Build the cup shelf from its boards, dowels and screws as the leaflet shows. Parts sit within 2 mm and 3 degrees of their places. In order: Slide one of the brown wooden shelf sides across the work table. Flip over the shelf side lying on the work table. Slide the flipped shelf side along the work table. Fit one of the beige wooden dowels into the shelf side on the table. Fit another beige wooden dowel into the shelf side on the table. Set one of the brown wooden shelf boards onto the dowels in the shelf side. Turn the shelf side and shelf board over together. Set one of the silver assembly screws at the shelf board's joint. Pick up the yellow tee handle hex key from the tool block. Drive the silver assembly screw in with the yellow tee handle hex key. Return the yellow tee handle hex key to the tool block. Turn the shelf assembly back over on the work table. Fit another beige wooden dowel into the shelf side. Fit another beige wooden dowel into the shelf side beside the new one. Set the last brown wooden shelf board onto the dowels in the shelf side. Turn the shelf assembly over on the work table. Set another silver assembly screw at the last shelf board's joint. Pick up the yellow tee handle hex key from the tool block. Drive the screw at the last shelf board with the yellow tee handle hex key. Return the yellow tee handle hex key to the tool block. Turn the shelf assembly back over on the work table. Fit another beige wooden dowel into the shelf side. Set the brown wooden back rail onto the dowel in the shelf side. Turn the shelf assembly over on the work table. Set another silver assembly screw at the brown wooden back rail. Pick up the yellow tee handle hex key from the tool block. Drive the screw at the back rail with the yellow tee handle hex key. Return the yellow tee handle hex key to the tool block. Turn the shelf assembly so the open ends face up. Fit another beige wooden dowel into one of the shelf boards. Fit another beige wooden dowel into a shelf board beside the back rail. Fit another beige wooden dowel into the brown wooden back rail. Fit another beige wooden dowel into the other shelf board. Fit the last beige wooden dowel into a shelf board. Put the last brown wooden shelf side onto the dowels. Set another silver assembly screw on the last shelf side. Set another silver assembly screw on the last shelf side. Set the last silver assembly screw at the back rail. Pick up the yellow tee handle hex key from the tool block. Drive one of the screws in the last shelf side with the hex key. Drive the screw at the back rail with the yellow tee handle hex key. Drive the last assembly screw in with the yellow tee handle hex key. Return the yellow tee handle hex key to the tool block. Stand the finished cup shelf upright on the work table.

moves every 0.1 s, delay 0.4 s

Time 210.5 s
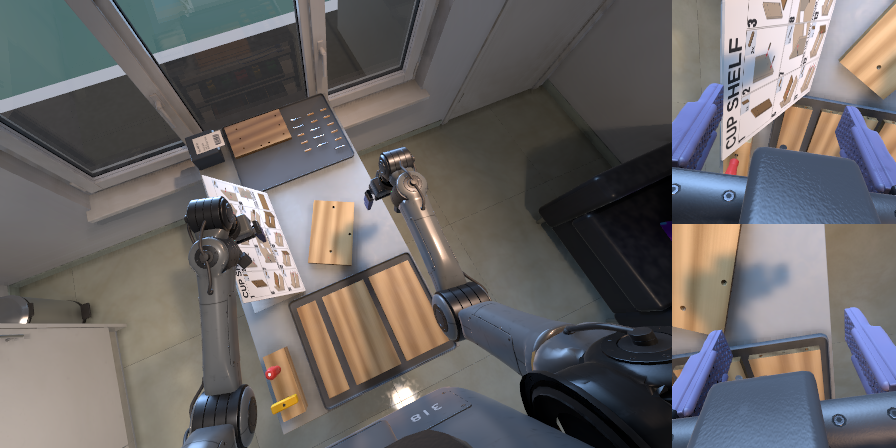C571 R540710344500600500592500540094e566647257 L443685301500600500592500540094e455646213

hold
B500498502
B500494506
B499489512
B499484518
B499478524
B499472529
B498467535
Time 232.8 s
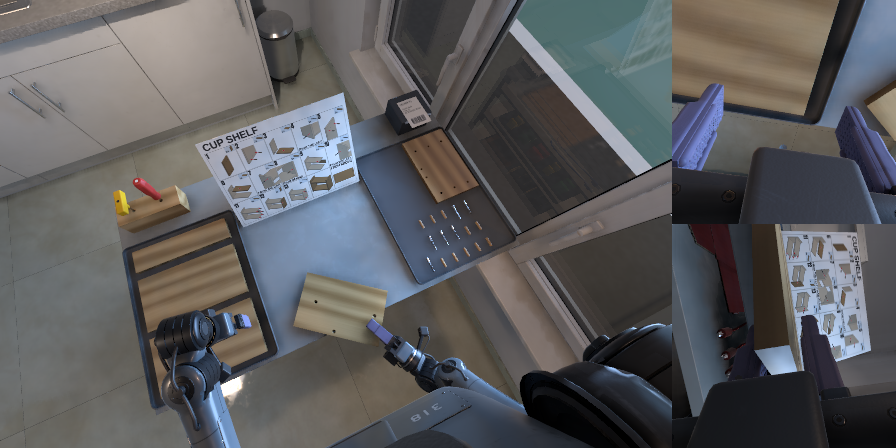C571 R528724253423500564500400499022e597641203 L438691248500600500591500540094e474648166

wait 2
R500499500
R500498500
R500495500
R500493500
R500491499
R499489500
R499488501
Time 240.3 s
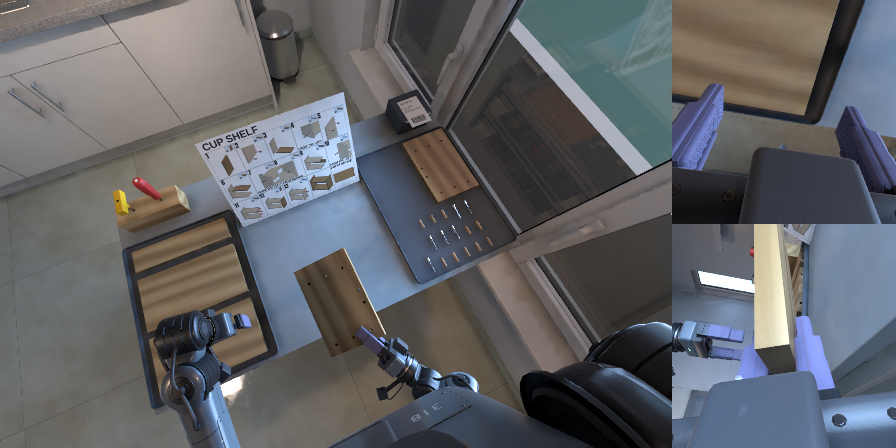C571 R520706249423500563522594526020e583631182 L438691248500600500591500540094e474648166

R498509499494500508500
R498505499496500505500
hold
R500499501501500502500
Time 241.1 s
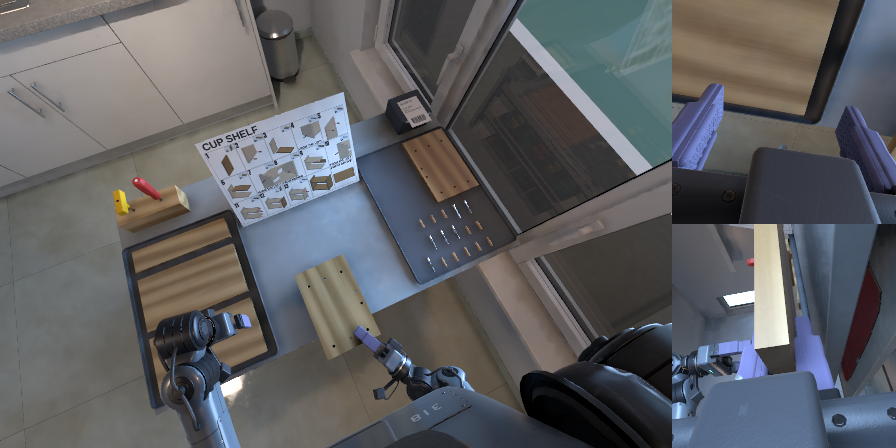C571 R519716249423500563501600500020e582640194 L438691248500600500591500540094e474648166

L505500501
R500499501 L510502503
R500501500 L518504504
R500502500 L526506507
R500503500 L534508509
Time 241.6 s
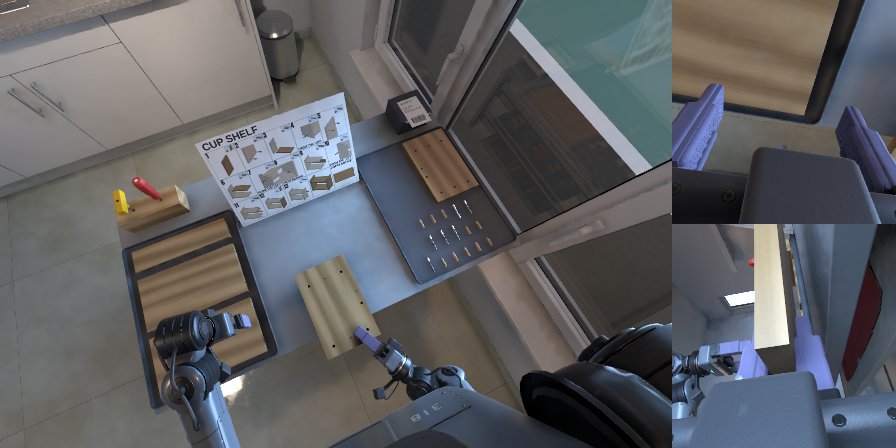C571 R519716249423500563500600500020e583640195 L438691248500600500591500540094e474648166

R499504500 L540508511
R499505501 L544508513
R499506501 L546509514
R500505501 L547509513
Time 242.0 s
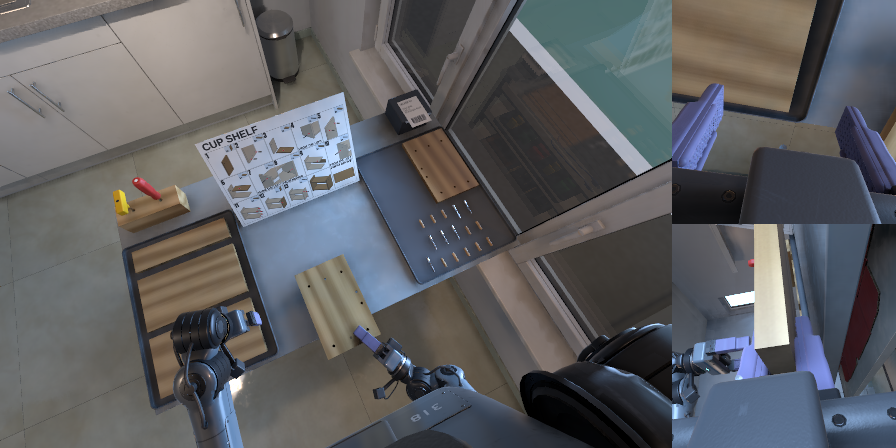C571 R519717249423500563500600501020e583641196 L446693250500600500591500541094e471648164

R500505501 L547508513
R500504500 L543508513
R500502501 L539508513
R500501501 L535510512
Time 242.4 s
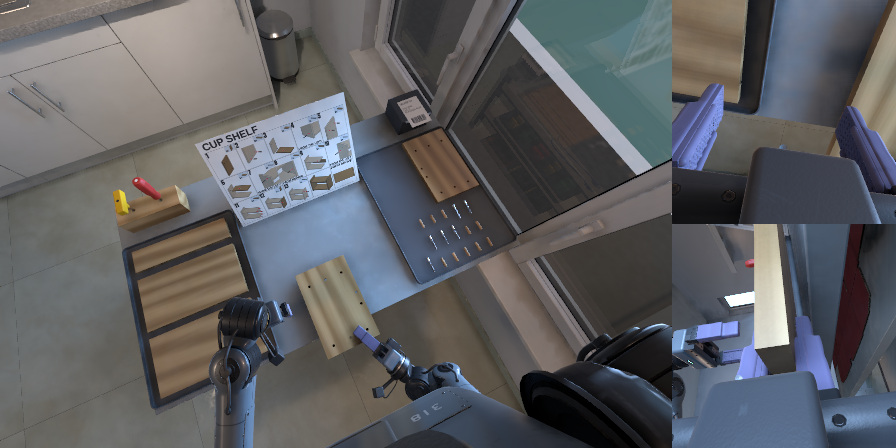C571 R518720249423500563500600501020e583643201 L465696255499600500591500541094e463649165

L533513510
L528515508
L523517505
L518517504
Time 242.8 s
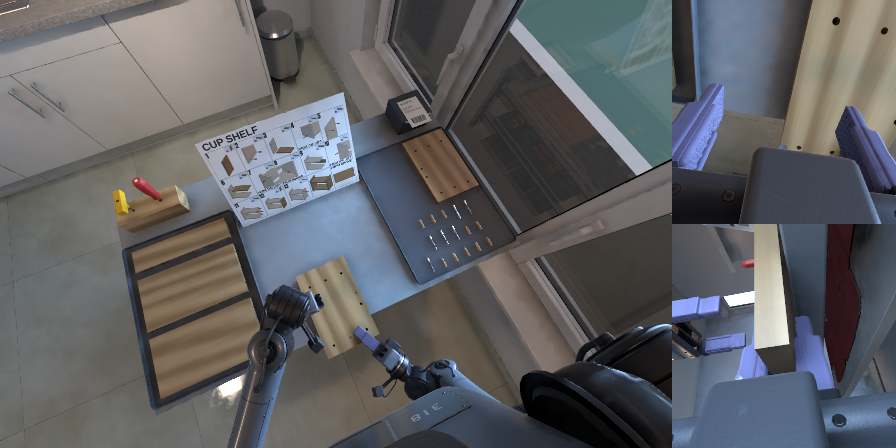C571 R519723249423500563500600501020e584645205 L484700260499600500591500541094e459650174

L517516505
L515513505
L512510503
L508507502
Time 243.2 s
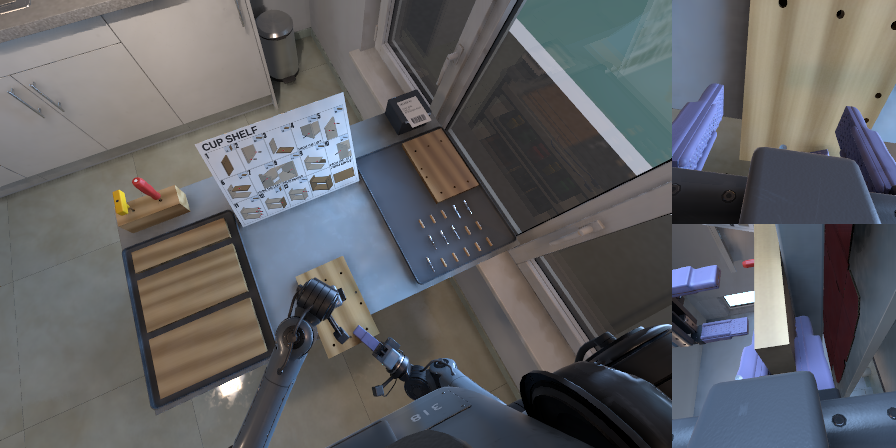C571 R519723249423499563500600501020e584645206 L496707264500600500591500541094e459651182

L505505501
hold
hold
hold
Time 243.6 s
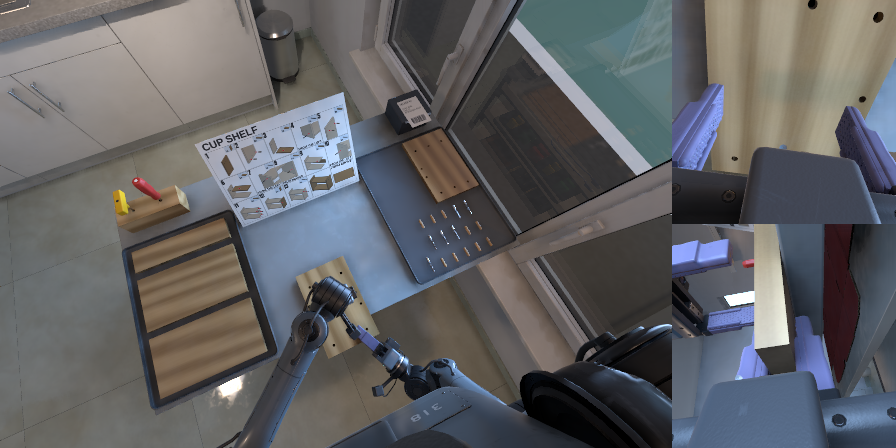C571 R519723249423499563500600501020e584645206 L503713266500600500591500540094e460651186

R499499500500500500522
hold
hold
hold
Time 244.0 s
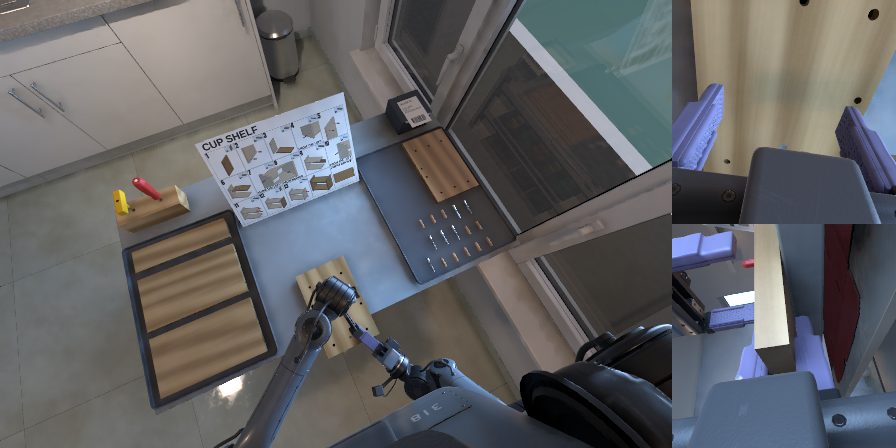C571 R519723249423499563500600501020e584645206 L504715266500600500591500541094e461651187

hold
hold
hold
hold
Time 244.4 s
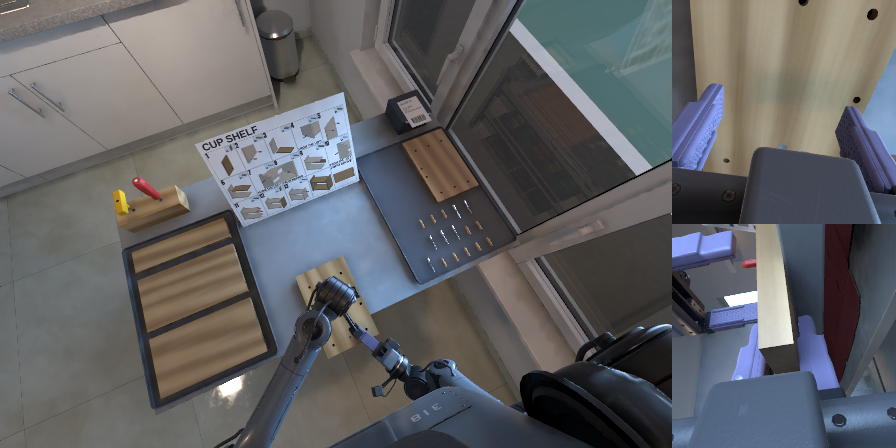C571 R518723249423500563500600501032e583645206 L504715266500600500591500540094e461651187

hold
hold
R501501500
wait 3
R501500498 L500501500
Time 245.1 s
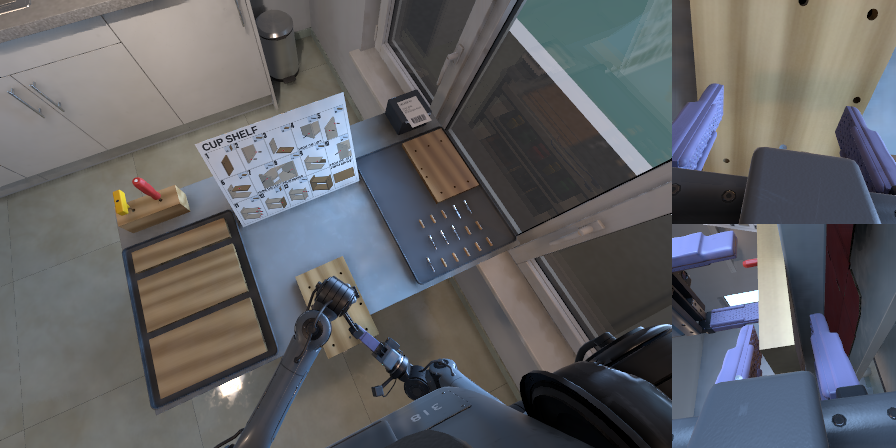C571 R518723249423499563500600501042e584645206 L504715266500600500591500540094e461651187

R503500497 L500503500
R506500495 L500505500
R508500493 L500506499
R511500490 L500508499
R513500489 L500509500
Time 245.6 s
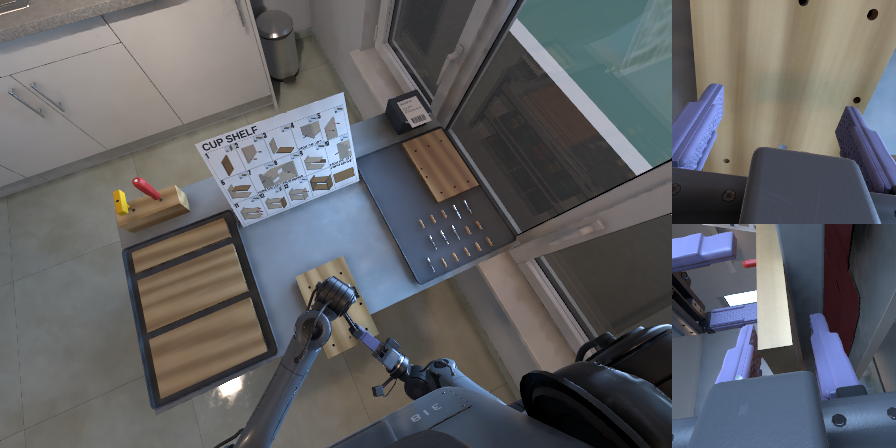C571 R519723249423499563500600501042e584645206 L504715266500600500591500540094e461651187

R513500489 L501508501
R513500489 L500507500
R514500488 L499506500
R514500488 L500504500
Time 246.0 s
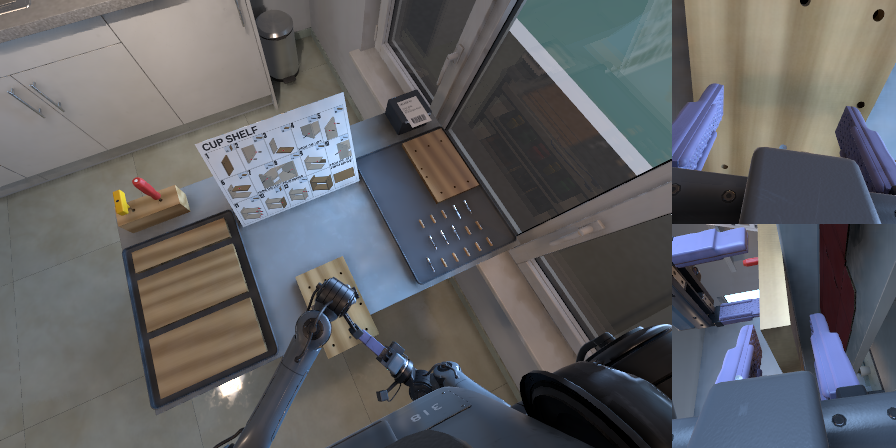C571 R522723245423499563500600501042e586645206 L504718266500600500591500541094e461651187

R512500491 L500503500
R509500494
R506499496
R503499497
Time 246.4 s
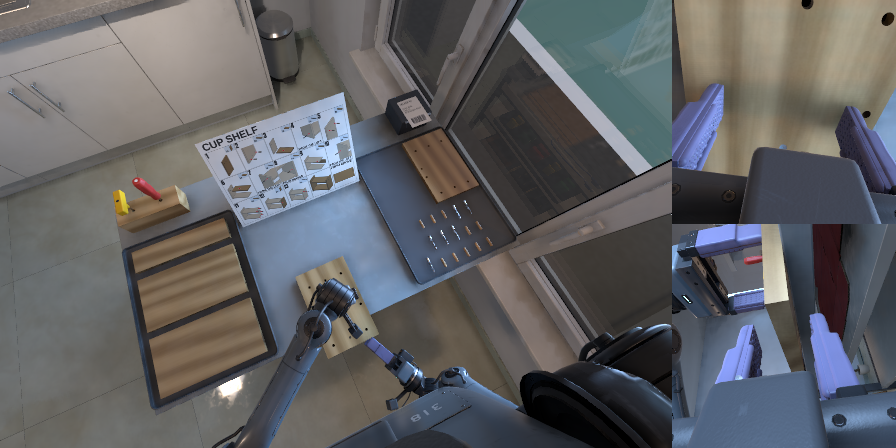C571 R528723240423499563500600501042e590644206 L504721266500600500591500541094e460651188

hold
R500500500
hold
hold
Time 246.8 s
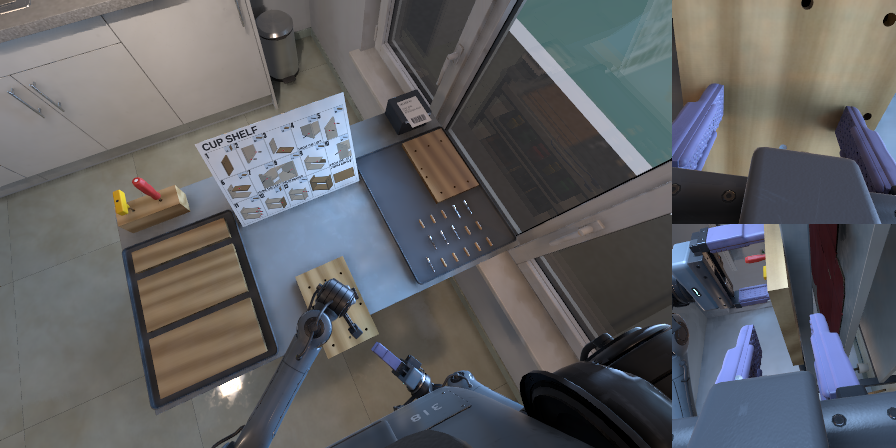C571 R533723237423499563500600501042e593644206 L504722266500600500591500541094e460651188

L500501500
L500502500
L500504500
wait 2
L499505502
L499504503
L498504507
L496504510
L495504511
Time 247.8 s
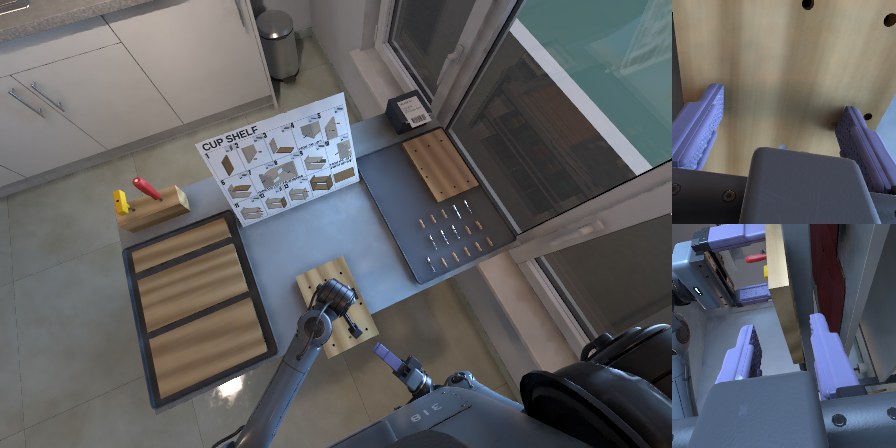C571 R533723237423499563500600501042e593644207 L504722266500600500591500541094e461651188

L494504512
L493505514
L493505516
L493504515
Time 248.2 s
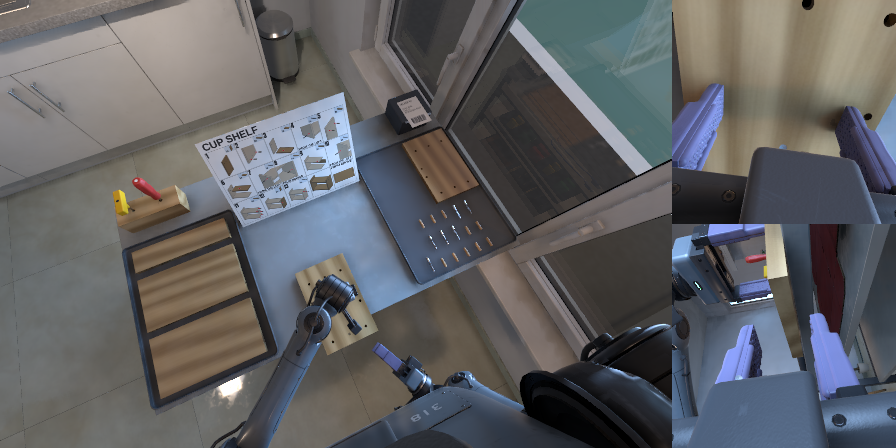C571 R533723237423499563500600501042e593644207 L504722269500600500591500540094e461651190

L493504514
L493505515
L493505515
L493505514
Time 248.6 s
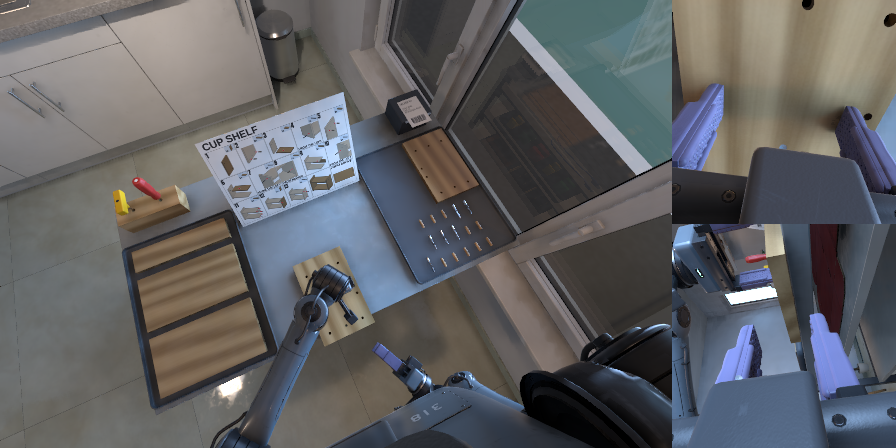C571 R533723237423499563500600501042e593644206 L501722275500600500592500540094e463651194

L494505514
L494505512
L495505510
L496505506
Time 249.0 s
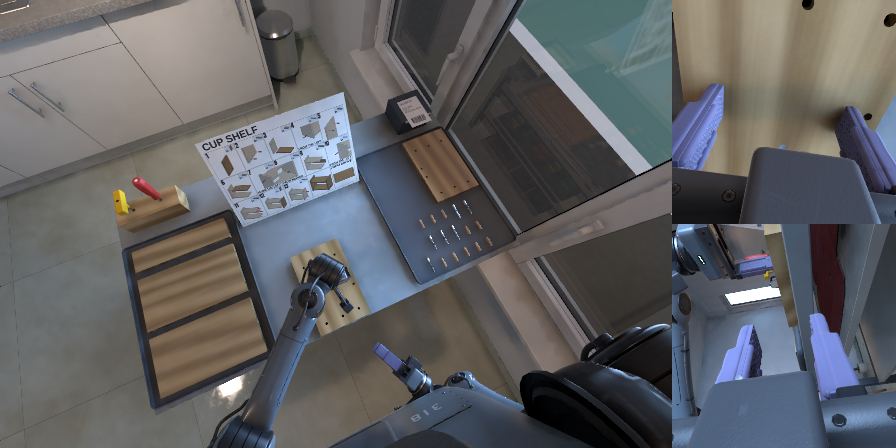C571 R533723237423499563500600501042e593644206 L499722281500600500592500540094e464650199

L497504504
hold
hold
hold
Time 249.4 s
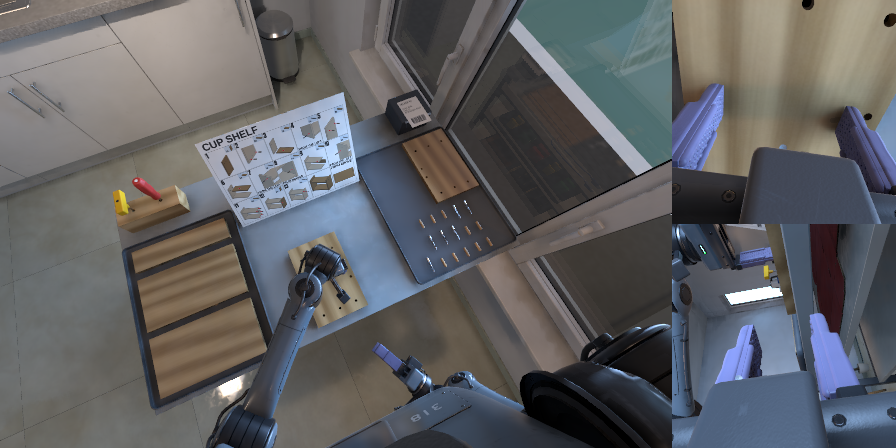C571 R533723237423499563500600501042e593644206 L497722286500600500592500540094e465650204

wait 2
Le495498504
R500499501500500499500
R500498503501500497500 L498501499
R500495504503500495500 L498497499
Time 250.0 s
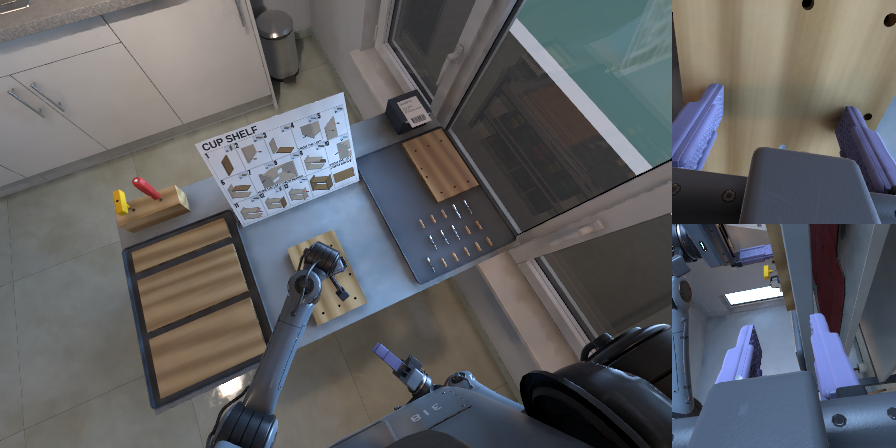C571 R533723237423499563500600501042e593644206 L497722288500600500592500540094e465649205

R501490506505500492500 L498490499
R502487510507500488500 L498483500
R504486512509500485500 L497480498
R505484513510500484500 L493479495
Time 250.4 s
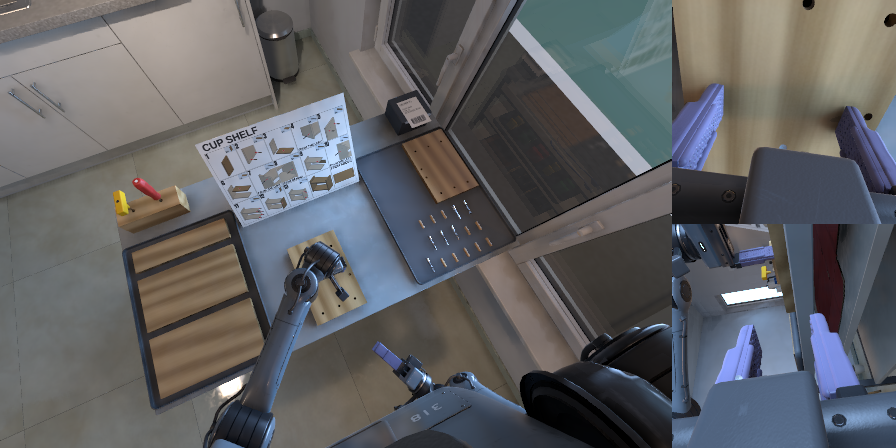C571 R533722238423501563503600502042e593643205 L496722287500600500591500540094e464649205

R504483514510500484500 L487481492
R504483515510500484500 L481483487
R504484515510501485500 L473486482
R503484514509501485500 L468488478
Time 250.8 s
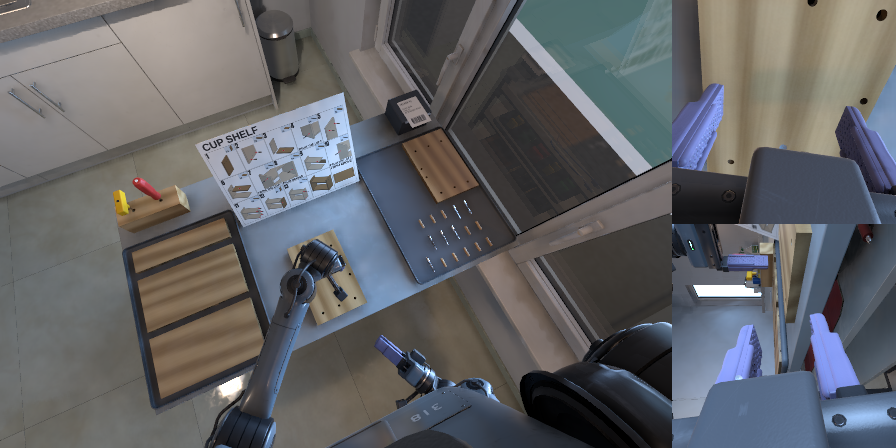C571 R534717242423508564522596514042e591635190 L495714287500600500591500541094e465650203

R503484513509500485500e495483483 L465489476
R504484513509500485500e501484486 L464489475
R505485514510500485500e505484488 L464489476
R504486515510500485500e508486491 L464489477
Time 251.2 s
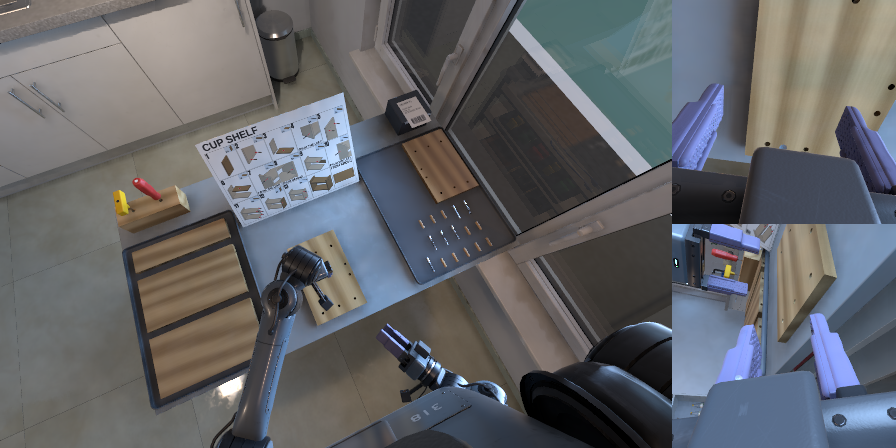C571 R536709249427517566545585528042e587626178 L485707280500600501591499541094e464651194

R503488516510498485500 L465489478
R503491517510497485500 L466490477
R504495519509496485500 L465490478
R504497519509495485500 L464491477
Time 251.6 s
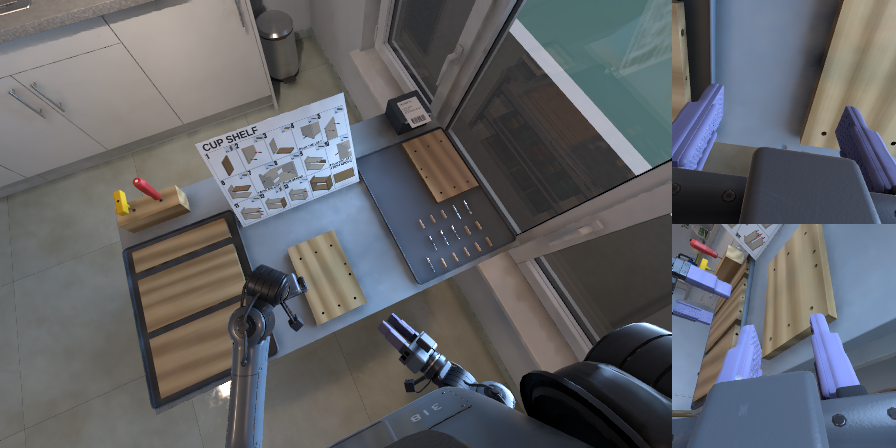C571 R538703255431524568563567539042e587619171 L469702269500600501591499540094e465651181

R504497520510495485500 L465491476
R504496519510495485500 L467491476
R504496519509495485500 L469491478
R504496520509495485500 L475492482e517498504
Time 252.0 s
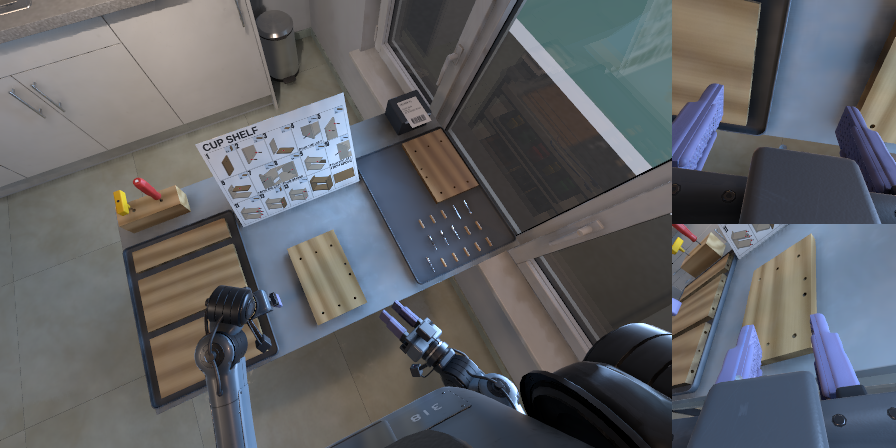C571 R539699263434530568573544552042e589617170 L453697259501600501591499540094e471650173

R505496521510495485500 L483494489
R505496522509495485500e499506505 L491496495e507500507
R505497522509495484500 L496498498
R504496521510495485500
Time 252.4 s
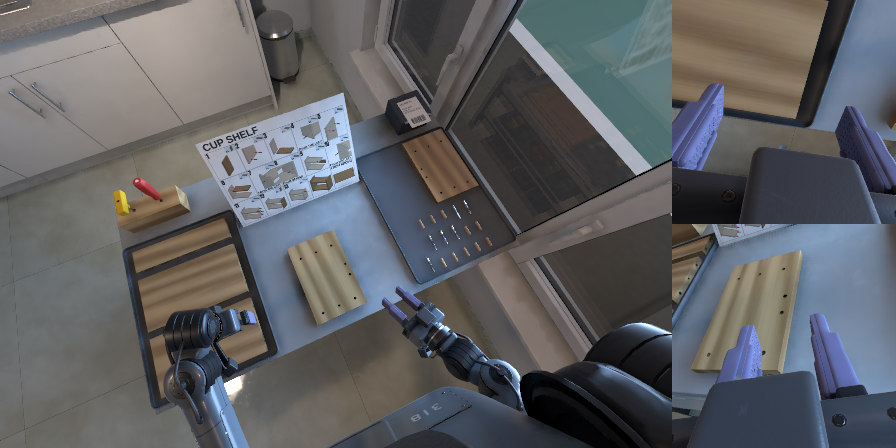C571 R541698272436535568576518562042e592618172 L439693249501600501591499540094e478648170

R505496520509495485500e502507507
R506496521509495485500
R505497520509495485500
R504497520510495485500
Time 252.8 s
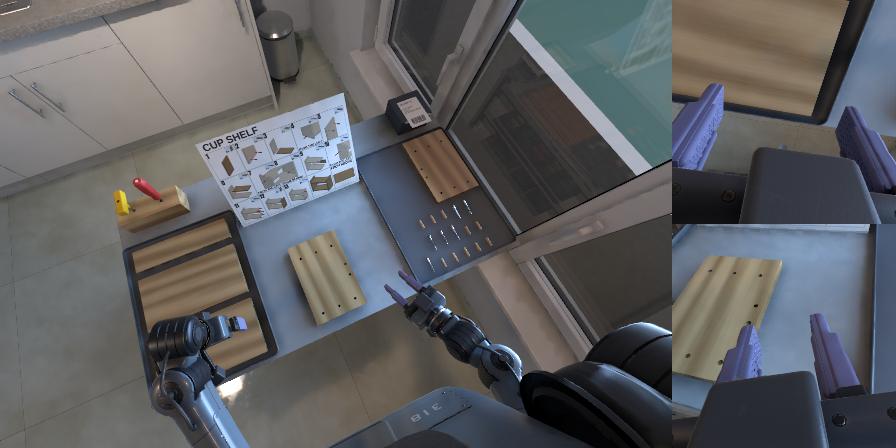C571 R543696281439540568571490569042e593621174 L435691246500600500591500540094e483647172

R504497520510495485500
R505496520509495485500
R505495520509496485500
R505496515507497488500
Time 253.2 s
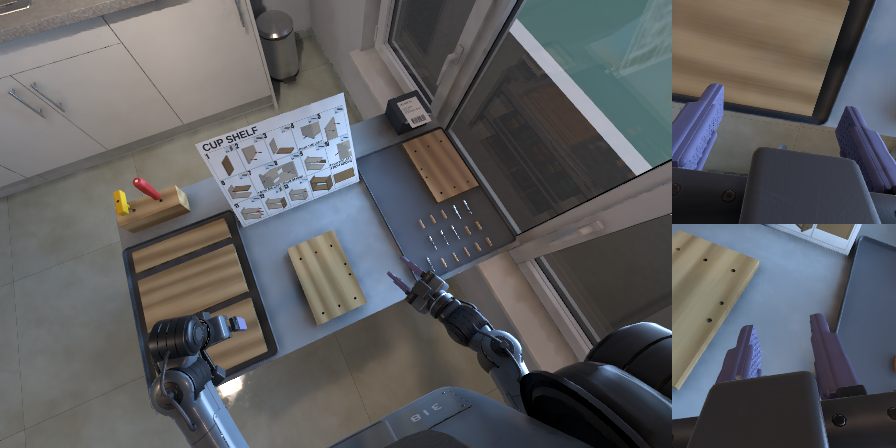C571 R545694290443544570560464571042e595624178 L435691246500600500591500540094e483647172

R502498507503498494500
hold
R500500500
hold
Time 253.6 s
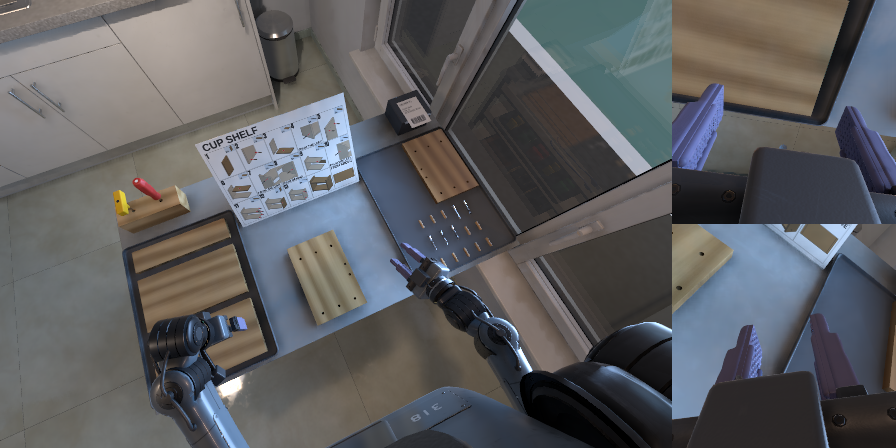C571 R547693299449546572545442568042e597627182 L435691246500600500591500540094e483647172

R501500503502499498500
R503500509505496492500
R506500514508494487500
R508501514508493485500
R508503512508493485500
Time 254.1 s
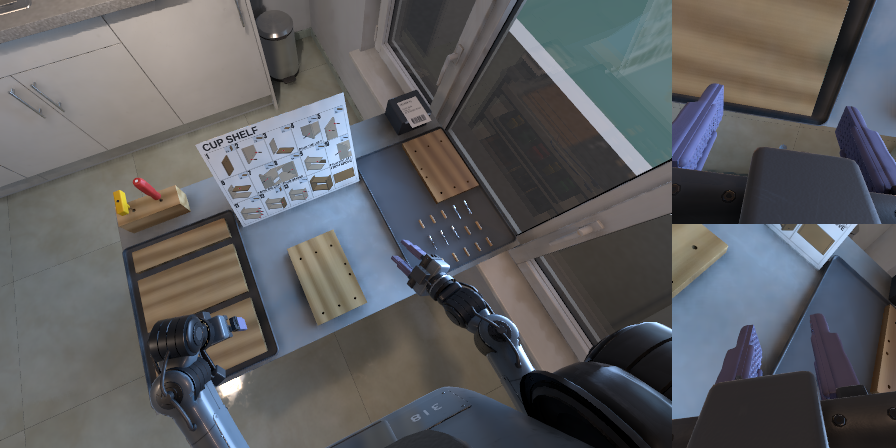C571 R548692300449547572542440568042e598628183 L435691246500600500591500540094e483647172

R509504511508492485500
R509505510507492485500
R510505511507492485500e508503510
R510505510508492485500
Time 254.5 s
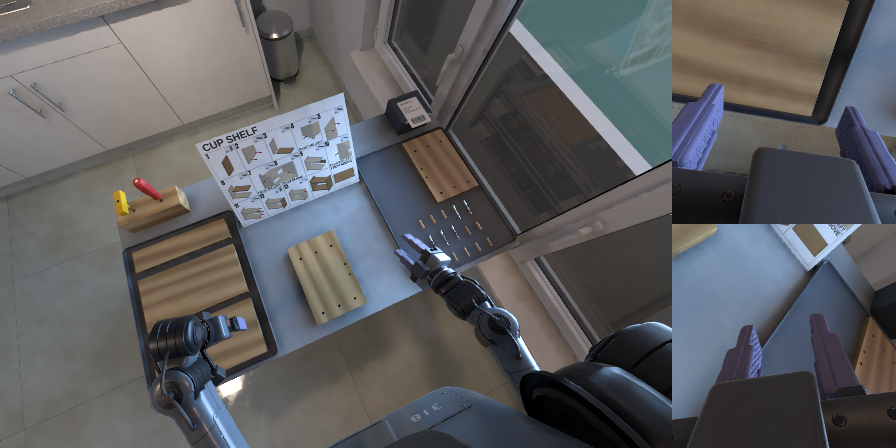C571 R550693305451548573525428564042e601630187 L435691246500600500591500540094e483647172

R510505510508492485500
R510505510507492485500
R510504511507492485500
R510504511507492485500
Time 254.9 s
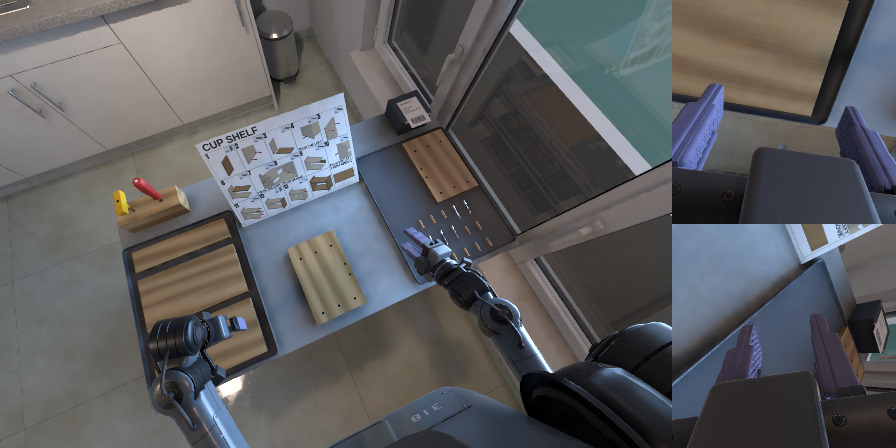C571 R554695310454550573499418557042e606631192 L435691246500600500591500541094e483647172

R510505510507492485500
R510506510507492485500
R509505510507492486500
R508504510508492486500
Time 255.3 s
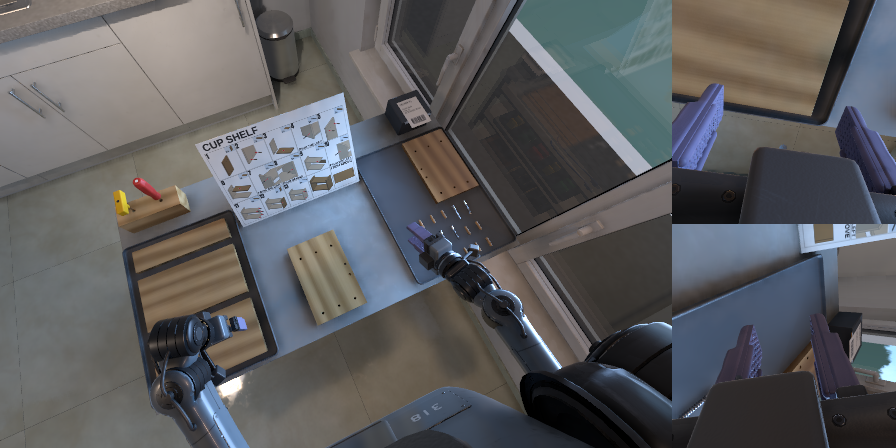C571 R559697315456552573473415545042e611632197 L435691246500600500591500540094e483647172

R509505510508492485500
R510505510507492485500
R510505510507492485500
R510504510507492485484
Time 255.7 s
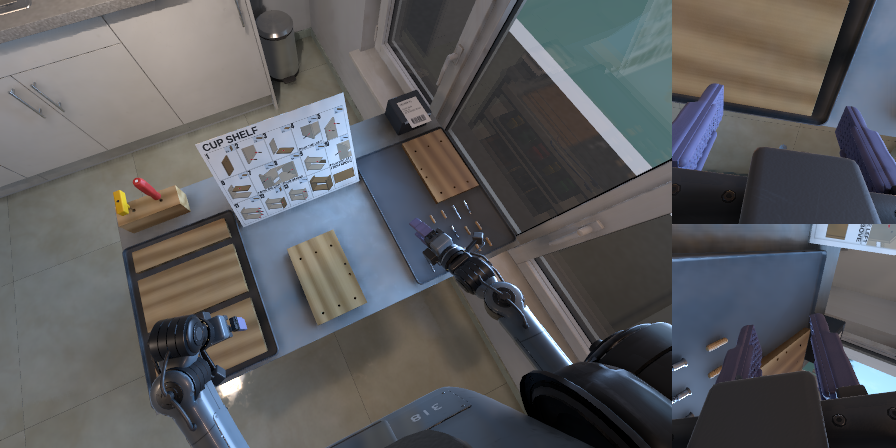C571 R563699319459554574449420530042e616632203 L435691246500600500591500540094e483647172

R508505508507491485500e506500509
R507507505507491486500
R506508503506491487500
R506509501505491486500
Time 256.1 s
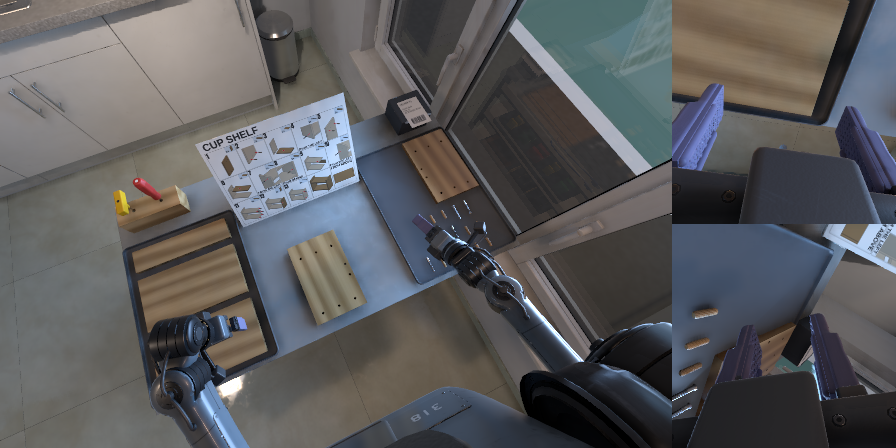C571 R567701324462554575429431514042e620632208 L435691246500600500591500540094e483647172

R506509501506491486500
R505510500506491486500
R505510500506491485500
R505510500506490485500
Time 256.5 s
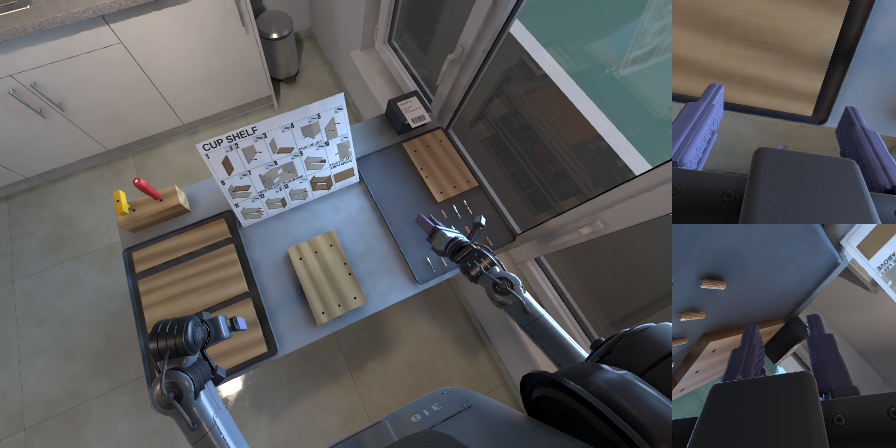C571 R571704327464555576415448496030e623631212 L435691246500600500591500540094e483647172

R505511500505490486500
R506510501505491486500
R505509501505492487500
R504507500504493490500
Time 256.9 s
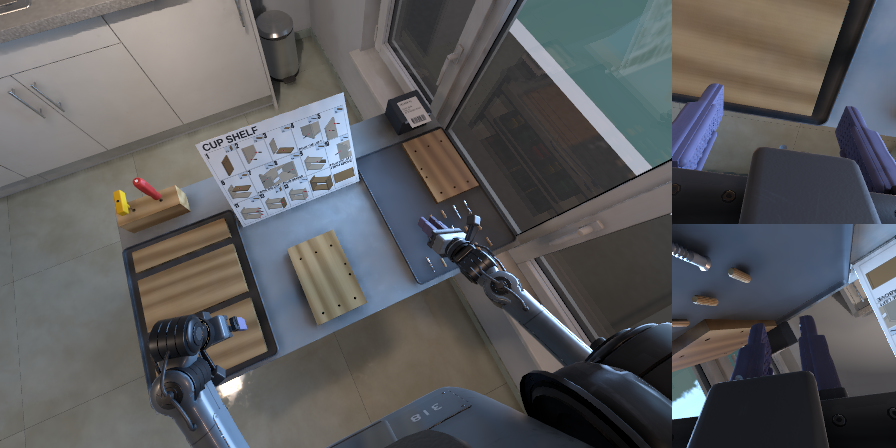C571 R573708327465556576407470480026e625630216 L435691246500600500591500540094e483647172

R502505500503495493500
R502503500502497496500
hold
hold
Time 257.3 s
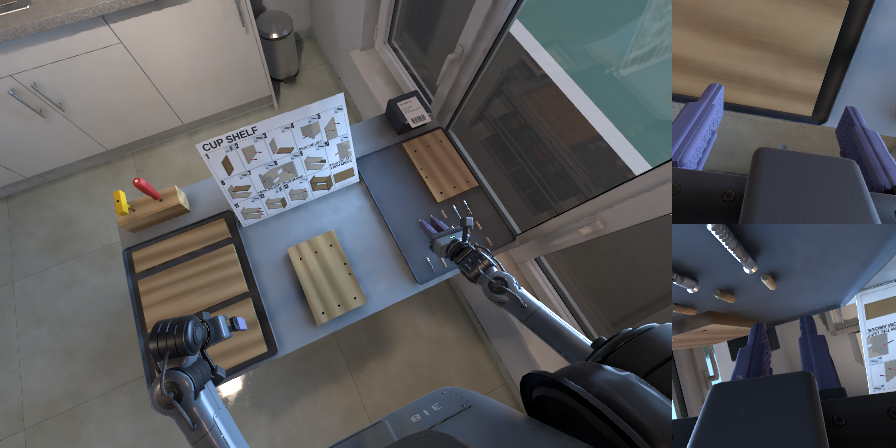C571 R576713327467557575407492464026e628629220 L435691246500600500591500540094e483647172

hold
hold
R499502501
R499504502
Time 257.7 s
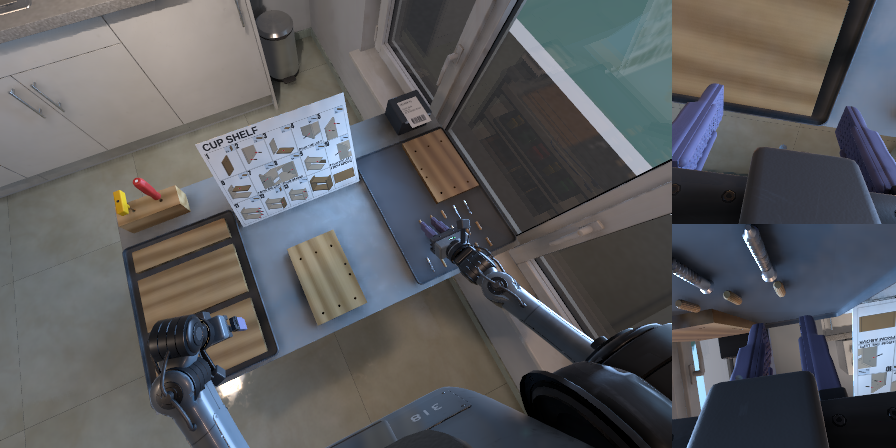C571 R576714327466557575409500459026e629629221 L435691246500600500591500540094e483647172

R498505503500500499500
R498506503
R498507504
R498507504
R498507503
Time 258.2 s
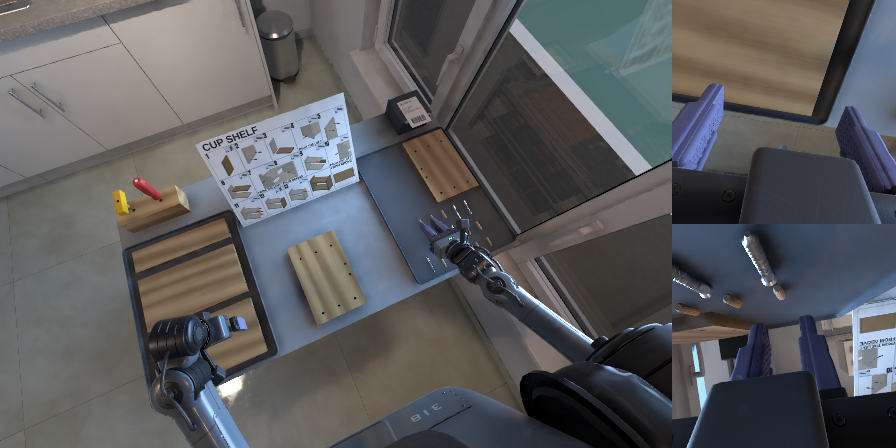C571 R576715328466557575409500459026e628630222 L435691246500600500591500540094e483647172

R499507501499500500500
R500506500e495504499
R500504500
R499503500
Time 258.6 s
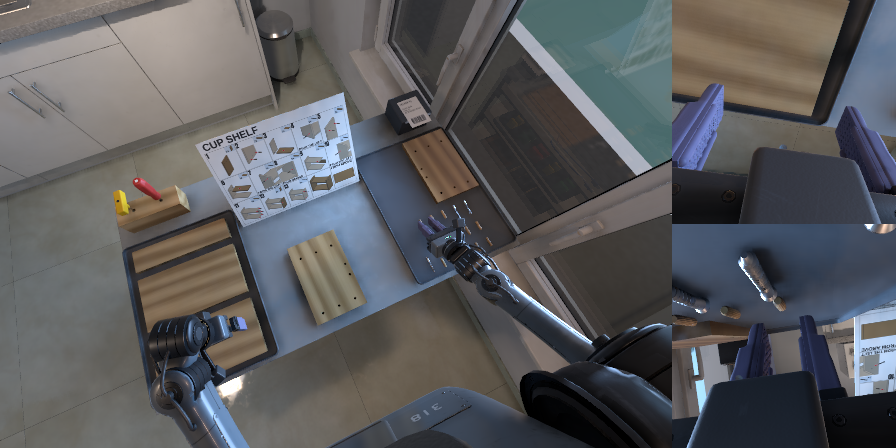C571 R575718329467557575409501459026e626632224 L435691246500600500591500540094e483647172

hold
hold
hold
hold
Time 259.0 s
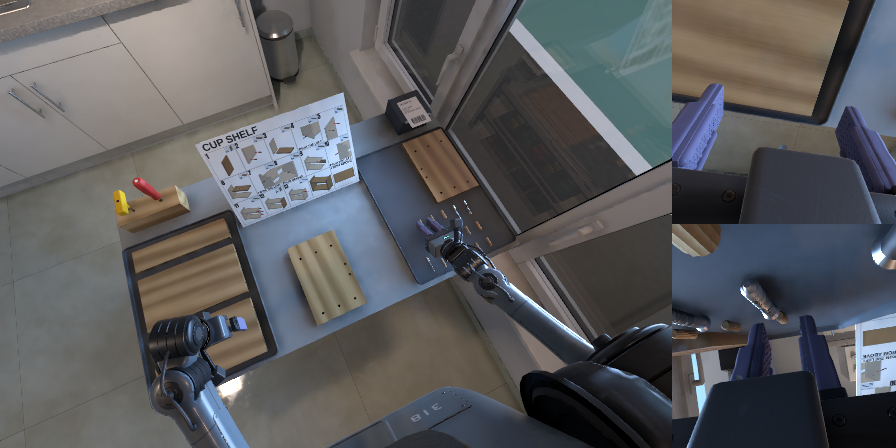C571 R575721329467558575409500459026e624633224 L435691246500600500591500540094e483647172

R501501500
R501502500501500500500
hold
R500502500
hold
R501501500
